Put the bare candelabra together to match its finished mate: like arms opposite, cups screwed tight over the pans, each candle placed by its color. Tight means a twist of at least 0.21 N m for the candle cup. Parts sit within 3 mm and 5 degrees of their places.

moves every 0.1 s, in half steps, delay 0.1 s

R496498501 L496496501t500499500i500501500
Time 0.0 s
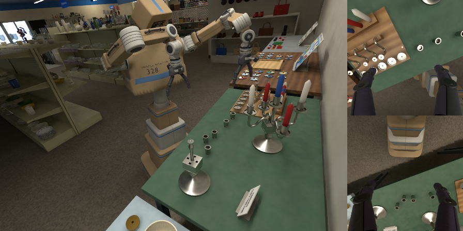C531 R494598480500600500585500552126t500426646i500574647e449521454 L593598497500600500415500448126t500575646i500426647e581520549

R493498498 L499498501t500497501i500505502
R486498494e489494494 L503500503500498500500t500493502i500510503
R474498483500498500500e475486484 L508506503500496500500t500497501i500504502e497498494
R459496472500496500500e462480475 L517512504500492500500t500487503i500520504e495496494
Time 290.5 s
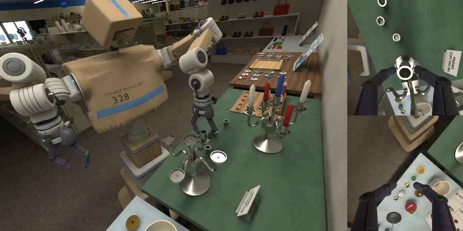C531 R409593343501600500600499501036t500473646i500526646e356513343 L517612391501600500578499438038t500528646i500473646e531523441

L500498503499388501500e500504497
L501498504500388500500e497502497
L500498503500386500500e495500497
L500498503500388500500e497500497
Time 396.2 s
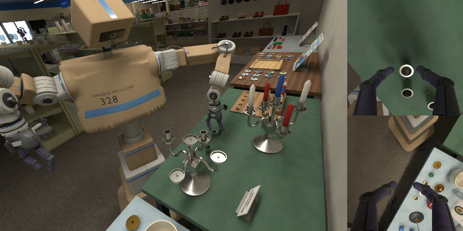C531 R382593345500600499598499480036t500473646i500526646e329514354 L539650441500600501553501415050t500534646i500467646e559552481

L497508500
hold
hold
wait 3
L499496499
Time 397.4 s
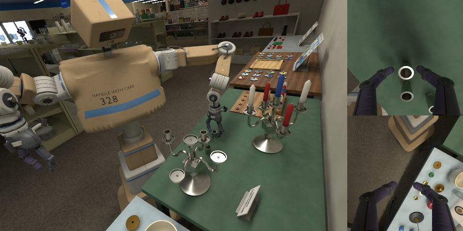C531 R382593345500600500598500480036t500473646i500526646e329514354 L539652440500600501553501415050t500534646i500467646e559554480

L497496497
Lt500495500
Lt500494498i500509498
Lt500499500i500501500
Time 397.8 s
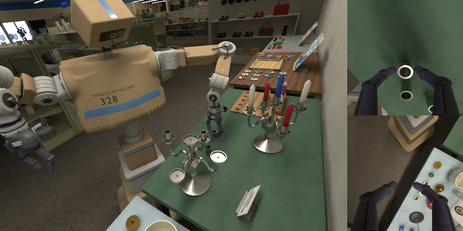C531 R382593345500600500598500480036t500473646i500526646e329513354 L539651440500600501553501415041t500529646i500472646e559554480

hold
Lt500497501i500503501
hold
Lt500495500
Lt500495500i500505500
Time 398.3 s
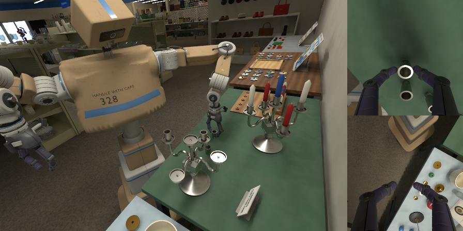C531 R382593345500600500598499480036t500473646i500526646e329514354 L539651440500600501553501415032t500525646i500476647e559554480

Lt500495500i500505500
Lt500501500i500502500
Lt500494498i500509497
Lt500487495i500519493
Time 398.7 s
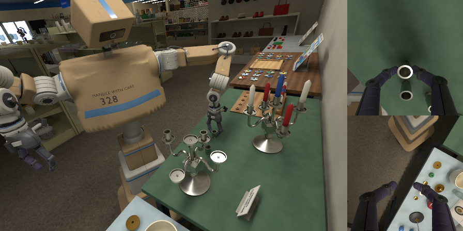C531 R382593345500600500598499480036t500473646i500526646e329514354 L539651440500600501553501415028t500523646i500479647e559554480

Lt500481493i500525489
hold
Lt500482493i500525489
hold
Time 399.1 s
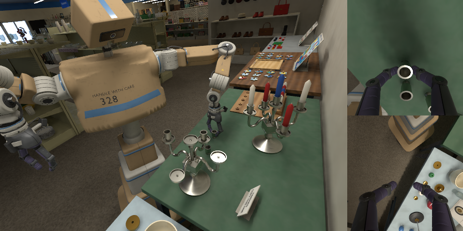C531 R382593345500600500598500480036t500473646i500526646e329514354 L539651440500600501553501415024t500520646i500480646e559554480

hold
L500492500
L500484500
L499470501
L497458503
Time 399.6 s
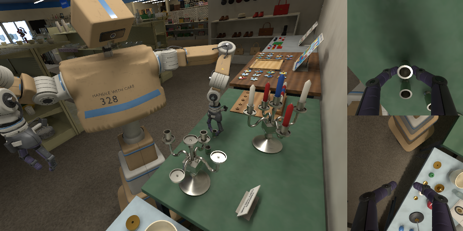C531 R382593345500600500598500480036t500473646i500526646e329514354 L539650439500600500553500415023t500520646i500480646e559553480

L499448499499498499500
L497442494500494500500
L495442486500484500500
L494440476500476500500
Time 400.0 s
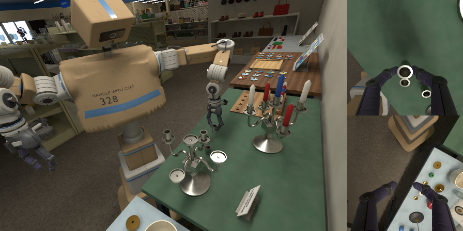C531 R382593345500600500598500480036t500473646i500526646e329513354 L539639439500600500555500417023t500520646i500480646e559551483

L493442468500468500500e500464467
Re501498501 L492444464501464501500e500452457
L491442463501462501500e497444457
L491442463500464500500e492442459
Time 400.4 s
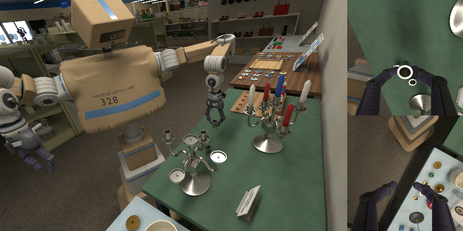C531 R382593345500600500598500480036t500473646i500526646e329514355 L538627432500600500573500432023t500520646i500480646e559544478

L492442464500464500500e489446461
L491442463500462500500e486446464
L491442463500462500500e485448465
L491442463500462500500e482448468
